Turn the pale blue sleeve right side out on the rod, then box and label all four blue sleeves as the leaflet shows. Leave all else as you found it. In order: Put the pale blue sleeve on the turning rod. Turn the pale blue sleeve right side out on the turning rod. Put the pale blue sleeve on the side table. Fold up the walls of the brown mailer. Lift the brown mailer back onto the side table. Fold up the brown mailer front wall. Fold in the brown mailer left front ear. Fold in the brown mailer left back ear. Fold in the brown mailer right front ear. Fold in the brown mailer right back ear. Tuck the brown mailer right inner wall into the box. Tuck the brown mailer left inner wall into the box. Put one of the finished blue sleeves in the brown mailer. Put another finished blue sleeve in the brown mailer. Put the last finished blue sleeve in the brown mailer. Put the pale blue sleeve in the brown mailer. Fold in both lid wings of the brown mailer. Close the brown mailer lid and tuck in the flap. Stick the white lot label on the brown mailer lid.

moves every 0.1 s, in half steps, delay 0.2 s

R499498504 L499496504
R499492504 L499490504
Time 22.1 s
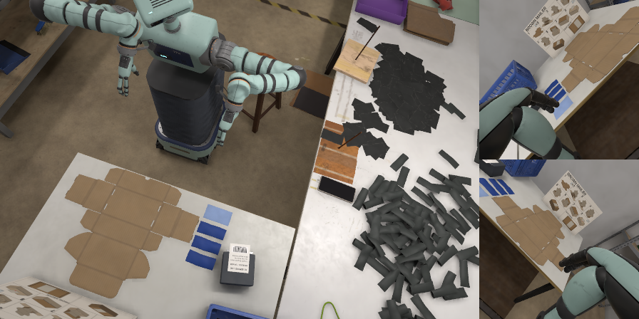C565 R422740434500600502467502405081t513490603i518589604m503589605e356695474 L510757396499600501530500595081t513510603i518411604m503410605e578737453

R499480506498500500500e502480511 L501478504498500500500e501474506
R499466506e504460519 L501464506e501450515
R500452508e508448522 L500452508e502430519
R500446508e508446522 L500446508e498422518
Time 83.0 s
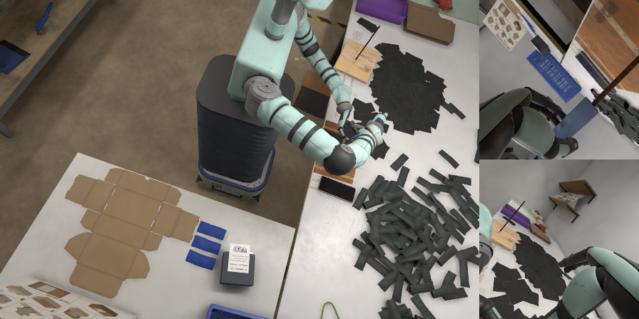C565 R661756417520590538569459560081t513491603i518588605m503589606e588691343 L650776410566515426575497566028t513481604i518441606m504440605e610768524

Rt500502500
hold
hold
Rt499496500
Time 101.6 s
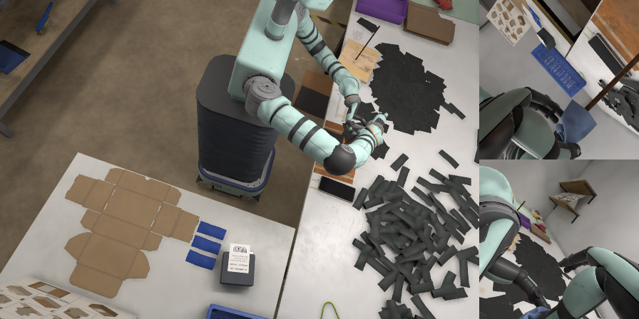C565 R661756417521590538569459560081t511491603i518588605m503589606e588691343 L652759408566515426575497566044t512489604i517433605m503432605e616763523

Rt505499500 L497498503
L489498512
L481498521
L477498524
L476500526
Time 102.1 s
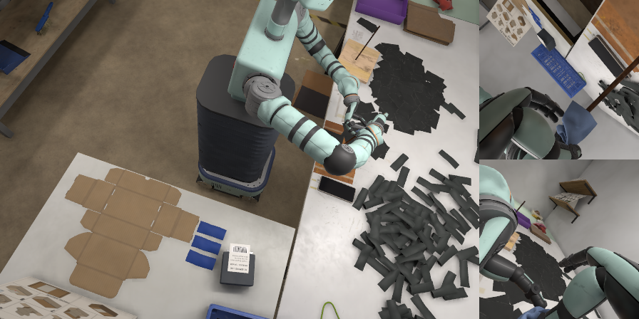C565 R661756417520590538569459560081t513491603i518588605m503589606e588691343 L650760410566515426575497566044t512489604i517433605m503432605e614764525

L478500526
L479498522
Rt503500500 L485496513
hold
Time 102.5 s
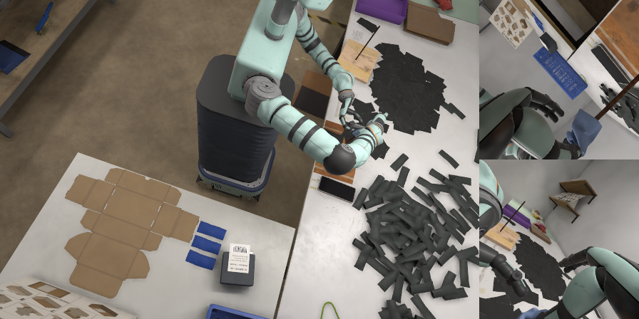C565 R661756417520590538569459560081t514491603i518588605m503589606e588691343 L645760416566515426575497566044t512489604i517433605m503432605e610765530

Rt502501499
hold
Rt502502500
Rt502503501
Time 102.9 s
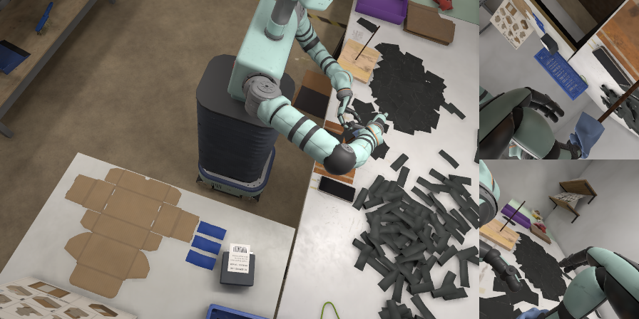C565 R661756417520590538569459560081t514491603i518588605m503589606e588691343 L644760416566515426575497566044t512489604i517433605m503432605e610766531

Rt503502501
Rt503502500
hold
hold
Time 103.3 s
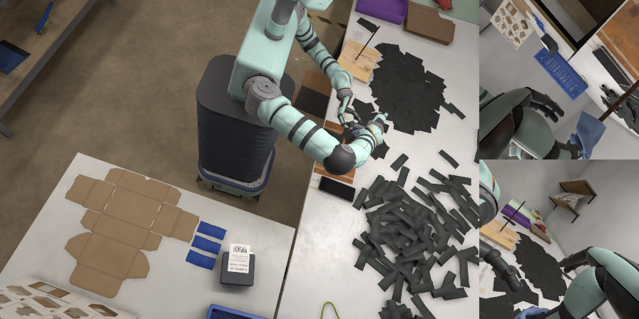C565 R661756417520590538569459560081t516494604i518588605m503589606e588691343 L644760416566515426575497566044t512489604i517433605m503432605e610766531

Rt499498501
Rt496497501
Rt496496500 L500498498t501497500i500501500
Rt496495498 L508502490
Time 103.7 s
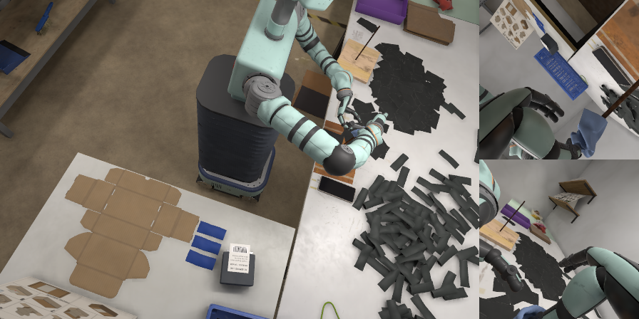C565 R661756417521590538569459560081t516494604i518588605m503589606e588692342 L644760416566515426575497566044t512489604i517433605m503432605e610766531

Rt496494498 L514504483t500499500m500501500
Rt497494498 L514504481t500498500i500501500
Rt497493498 L510504484i500502500m500502500
Li500501500m501500500
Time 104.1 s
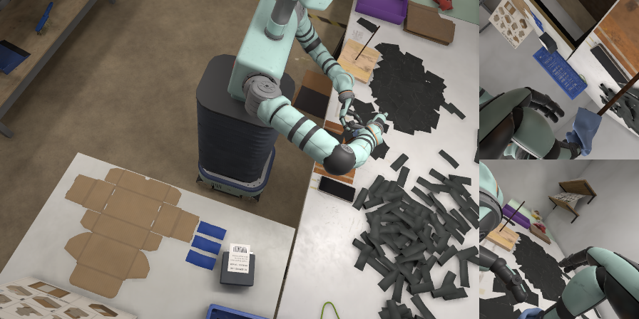C565 R661756417521590538569459560081t513493604i518588605m503589606e588691343 L647761413566515426575497566041t513487604i517433605m503433605e612765528

Rt498494497 Lt500498500i500501500m501500500
Rt499496498 Lt500499500
Rt501498499 Li500501500m500501500
Rt501500501 Lt500499500
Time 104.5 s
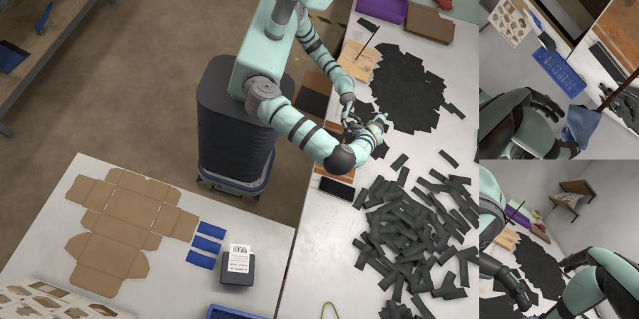C565 R661756417521590538569459560081t510486601i518588605m503589606e588691342 L648762412566515426575497566039t513485604i517435605m504433605e612765527

Rt502502501 Li500501500
hold
Rt502503502 Lt500501500m500501500
Rt502504502 Lm500502500
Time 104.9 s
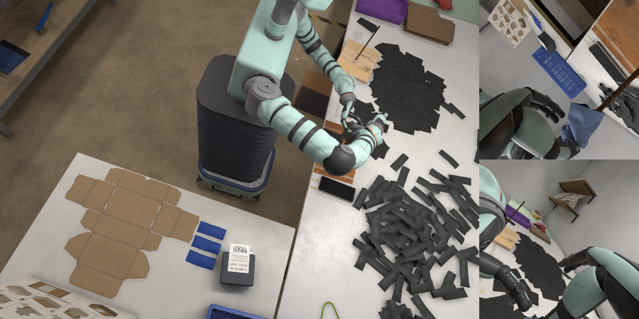C565 R661756417521590538569459560081t511485601i518588605m503589606e588691342 L648762412566515426575497566037t513485604i517436605m504434605e612765527

Rt502505502
hold
Rt503505502
L500496500
Rt503505502 L502496498
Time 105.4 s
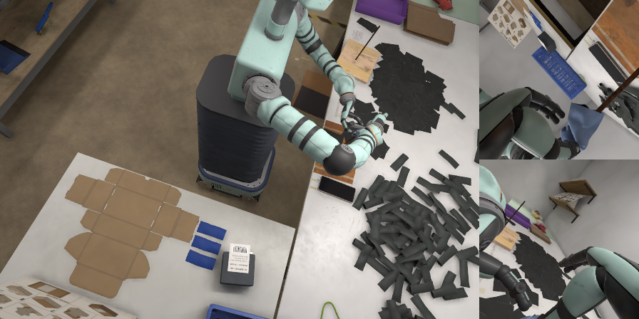C565 R661756417521590538569459560081t512487602i518588605m503589606e588691342 L648762412566515426575497566037t513486604i517436605m504436605e612765527

hold
hold
Rt502504501
Rt502504501
Lt500496500i500504500m500504500
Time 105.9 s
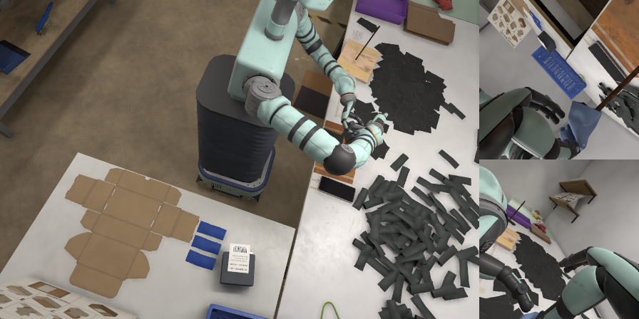C565 R661756417520590538569459560081t513490603i518588605m503589606e588691343 L648762411566515426575497566037t513486604i517436605m504436605e613765526

Li500505500
Lt500496500i500505500m500504500
Lt500496500i500505500m500504500
Li500505500m500504500
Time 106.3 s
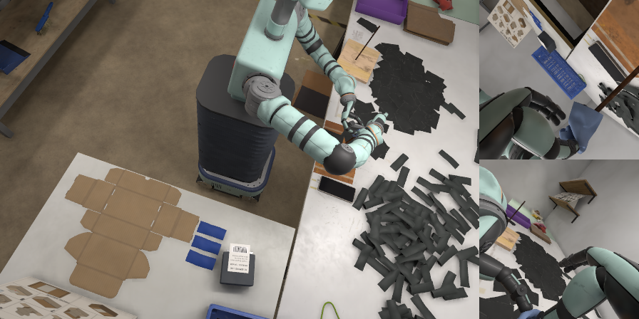C565 R661756417520590538569459560081t514492604i518588605m503589606e588691343 L648762412566515426575497566030t513483604i517440605m504439605e613765526

Rt500501500 Lt500497500i500505500m500504500
Lt500496500i501505500m499504500
Li501505500m499504500
Lt500496500i500505500m500504500
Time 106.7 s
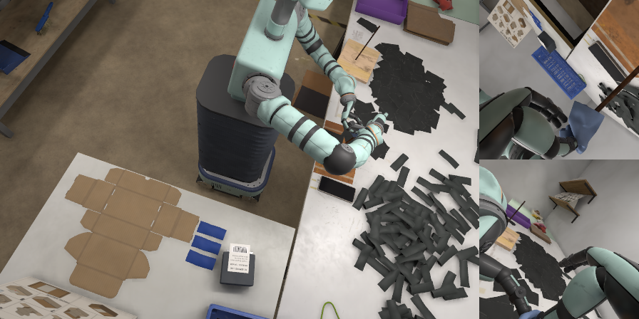C565 R661756417520590538569459560081t514491603i518588605m503589606e588691343 L648762412566515426575497566021t513479604i517446605m504445605e613765526

Rt500502500 Lt500496500i500505500m500504500
Lt500496500i500505500m500504500
Lt500496500i500505500m500505500
Rt500501500 Lt499496500i500506500m500505500
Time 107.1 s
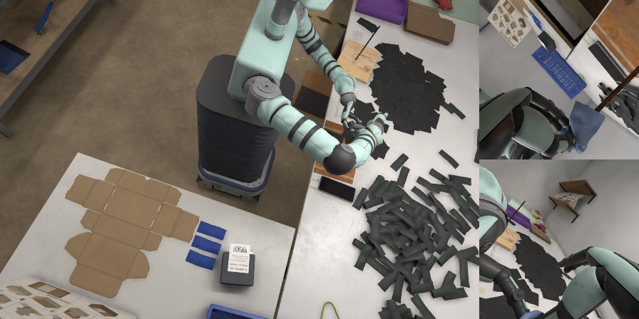C565 R661756417520590538569459560081t513492603i518588605m503589606e588691343 L648762412566515426575497566011t513474604i518452606m503450605e613765526

Rt500501500 Lt499495500i500506499m500505500
Lt500495500i500506498m500505500
Lt500495500i500505499m500505500
Lt500494500m500505500
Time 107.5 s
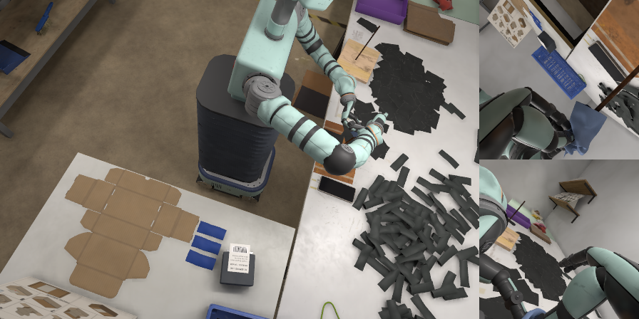C565 R661756417520590538569459560081t513494603i518588605m503589606e588691343 L649762412566515426575497566001t513470605i518459605m503455605e613765526

Lt500493499m500506499
Lt500491499m500504499
Lt500493498i499501499m501502499
Lt501489497i499504499m501503499
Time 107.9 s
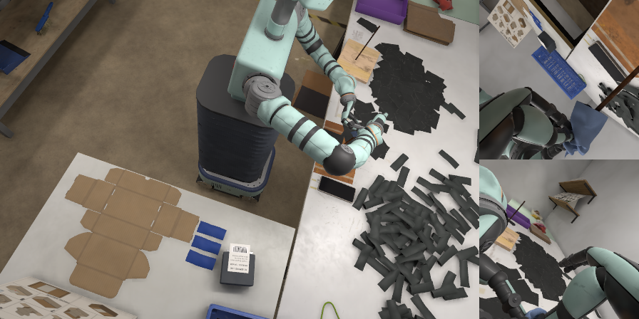C565 R661756417521590538569459560081t513495603i518588605m503589606e588691342 L648762412566515426575497566000t513469606i519459605m503460606e613765526

Rt501500500 Li499505498
Lm500504498
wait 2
L498498498
hold
Rt502500500
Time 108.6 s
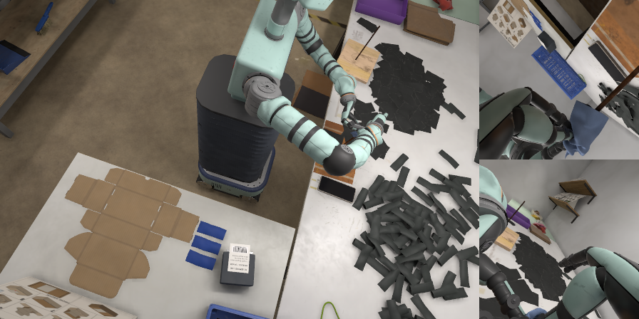C565 R661756417521590538569459560081t513495603i518588605m503589606e588692342 L648762412566515426575497566000t513468606i519458605m503460606e613765526

hold
hold
hold
Rt503500500
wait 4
L497496503e507494506
L494494507t500492498i499503499m500502499
L489494512t500500498i499496500m500495499
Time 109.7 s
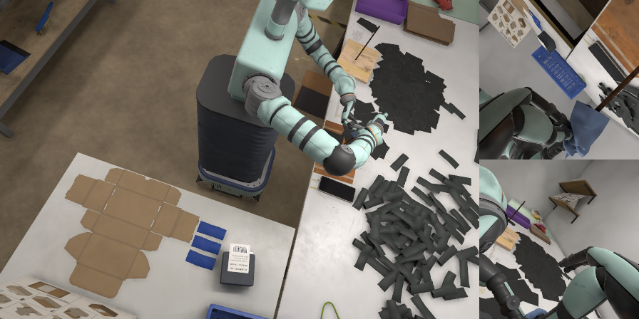C565 R661756417521590538569459560081t513495603i518588605m503589606e588692342 L648762412566515426575497566000t513468606i519458605m503459606e613765527

Rt502500500 L483494515t500498499i499498500m500497499
Rt499498501 L480494518t500504499i500493500m501491500
Rt498496501 L482494519t500510500i500488500m501488500
Rt497495500 L489494512t500515500i500484500m500487500
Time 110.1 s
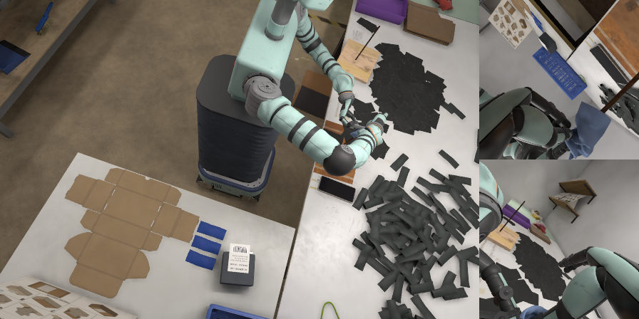C565 R661756417521590538569459560081t515494604i518588605m503589606e588692342 L646761415566515426575497566000t513467605i518455605m503455605e611765530

Rt497494498 Lt500516500i500484500m500486500
Rt498494498 L498498500m500488500
Rt498493498
Lt500503500m500497500
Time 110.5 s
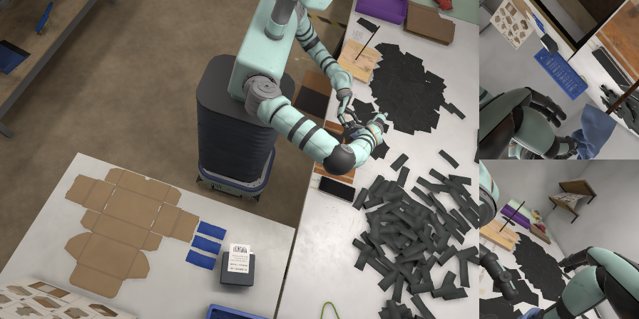C565 R661756417521590538569459560081t514493604i518588605m503589606e588692342 L644761416566515426575497566031t513482605i518438605m503440605e610765531

Rt497493497
Rt497494497
hold
hold
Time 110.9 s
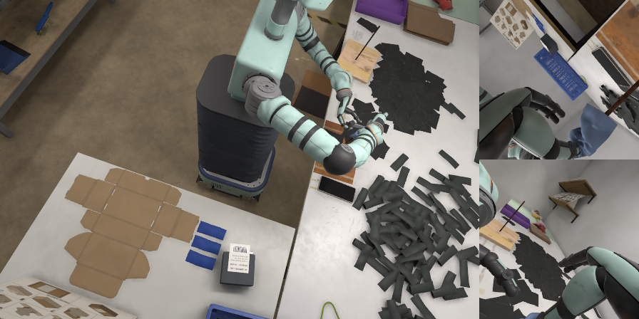C565 R661756417521590538569459560081t511486602i518588605m503589606e588691343 L644761416566515426575497566039t512487605i518435605m504435605e610765531

Rt501501501 L498496502
Rt501502502
R498494502t501503502 L501496496t500502500i500498500m500498500
R498490502t502503502 L508494490t501500500i499500500m499500500
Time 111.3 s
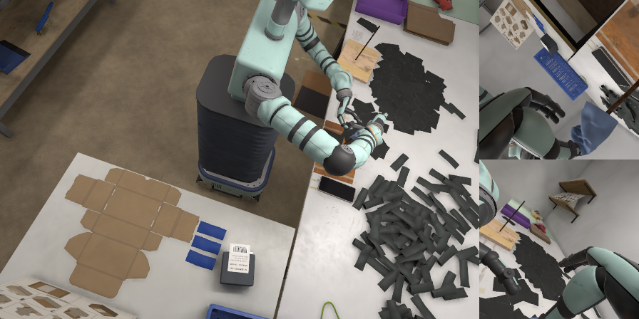C565 R661756417521590538569459560081t511486602i518588605m503589606e588691342 L644761416566515426575497566039t512487605i518435605m504435605e610765531

R500484500t502503501 L514492484t500503500i500497500m500497500
R500478498 L516492483
R501472496 L511494488
R499466496 L503496495
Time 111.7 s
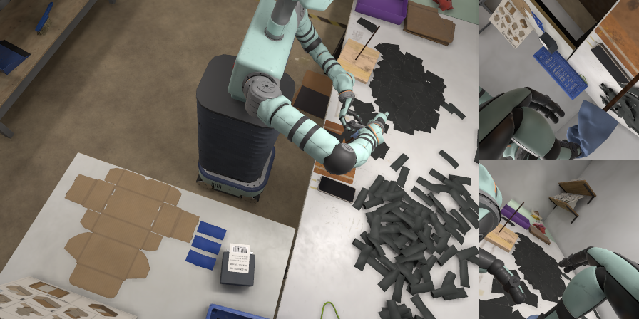C565 R661753417521590538569459560081t513489603i518588605m503589606e588689343 L647760413566515426575497566044t513489605i518432605m503432605e613765528

R499462496
R499464496
R500474498
hold
